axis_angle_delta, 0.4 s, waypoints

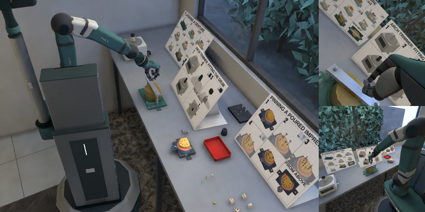R 140 -406 952, 0 -3 -100, 17 -99 2, 4, tips 16 32 124, 16 57 126, 7 44 65. Base. Camera -1213 -164 1940, 74 -15 -66, -20 -98 0

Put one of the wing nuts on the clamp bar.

position: 7.0 1.1 -0.8; rotation: 0.02 -0.05 1.00 9.2; gripper: 0.0; thumb: 0.1 0.7 -0.2; index: 0.1 -0.7 -0.2; middle: 0.0 0.0 0.0
